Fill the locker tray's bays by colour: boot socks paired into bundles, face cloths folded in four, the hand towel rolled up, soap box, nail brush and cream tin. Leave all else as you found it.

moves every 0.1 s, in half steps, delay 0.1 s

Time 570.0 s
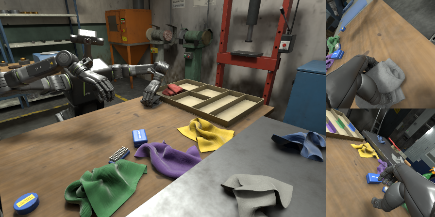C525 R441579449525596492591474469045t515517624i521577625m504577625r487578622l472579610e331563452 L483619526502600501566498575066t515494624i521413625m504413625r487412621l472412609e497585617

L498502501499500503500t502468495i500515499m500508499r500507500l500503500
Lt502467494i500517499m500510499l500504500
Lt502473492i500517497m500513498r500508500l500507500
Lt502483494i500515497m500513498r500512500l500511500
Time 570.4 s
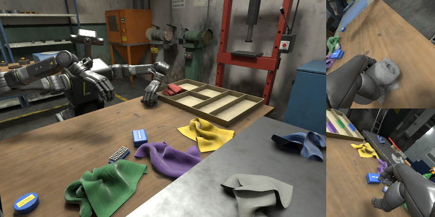C525 R441580449525597492591474469045t515517624i521577625m504577625r487578622l472579610e331563452 L483619526500600501566499575025t516465621i521427625m504422624r488419621l472417609e497585617

Lt501492498i500511498m500511499r500512500l500511500
Lt500498500i500506499m500506500r500509500l500509500
Lt500501502i500504500m500504501r500506500l500506500
Lt499503502i500502500m500502501r500504500l500504500
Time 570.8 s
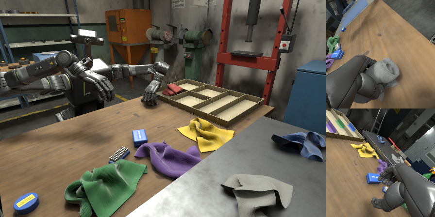C525 R441579449525596492591474469045t515517624i521577625m504577625r487578622l472579610e331563452 L483619526500600501566499575016t516463621i521433624m504431624r487432621l472430609e497585617

Lt499504502r500504500l500503500
Lt499503501m500502500r500504500l501503500
Lt500503501i500501500r500503500
Lt500504501m500501500r500501500l501500500
Lt499504502i500500501m500502501r500498500l500498500
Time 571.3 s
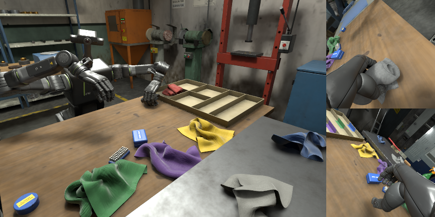C525 R441579449525596492591474469045t515517624i521577625m504577625r487578622l472579610e331563452 L483619525500600501566499575021t516468623i521433625m504433625r487436622l473435609e497585617

L501496502t499501501i500499500m500501500r500501500l499500500
L501490502t500493499i500504499m500503499l500501500
L501474504498498501500t501486496i500508498m500505498r500503500l500503500
L501458504497496502500t501489497i500507499m500504499
L501446504495496503500t500494498i500504499
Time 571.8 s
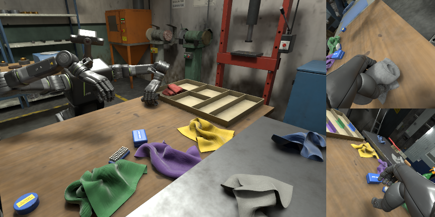C525 R441580448525597492591474469045t515517624i521577625m504577625r487578622l472579610e331563452 L483617526500600501566499575017t516466623i521434625m504434625r487437622l472435609e497584617

L502442506495498503500t500497499i499502500m500502500r500502500l500501500
L505444511497498502500t500499500i499501500m500501500
L511448517497496502500t500499500
L522458526497492502500t499500500i500501500l500501500e495484522
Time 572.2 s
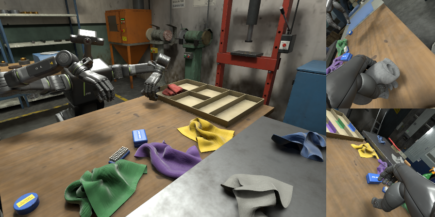C525 R441579449525596492591474469045t515517624i521577625m504577625r487578622l472579610e331563452 L484605527498600498564503577017t516467623i521434625m504435625r487438622l472436609e496581618

L534470538497490502500
L542476547497488502500t499500500
L547482553497488502500i500501500
L550480555497488502500
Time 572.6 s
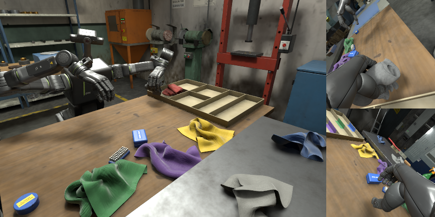C525 R441579449525596492591474469045t515517624i521577625m504577625r487578622l472579610e331563452 L490599534497600495559506581020t515469624i521434625m504435625r487438622l472437609e495580624

L549482557497488502500t500499500i501500500
L549482557497488502500
L549484557498486501500t500499500
L549486557498488501500e488498536
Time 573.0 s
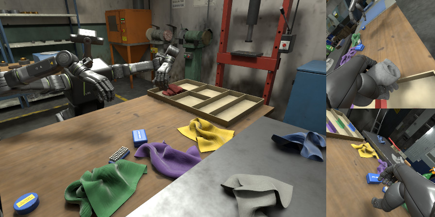C525 R441579449525597492591474469045t515517624i521577625m504577625r487578622l472579610e331563452 L500596544496600492552509585021t515470624i521434625m504435625r487438622l472437609e493581634

L548488555498488501500i499500500
L548492552498490501500
L546496549500492500500
L548500552502492499500
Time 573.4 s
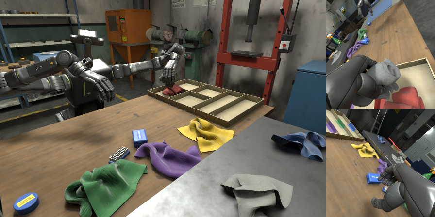C525 R441579449525596492591474469045t515517624i521577625m504577625r487578622l472579610e331563452 L512593557495599490544511589022t515470624i521433626m504435625r487439622l472437609e491581640

L548502552502490499500t501499500
L549504554502492499500
L549504554502492499500
L548504552503492498500e495492508
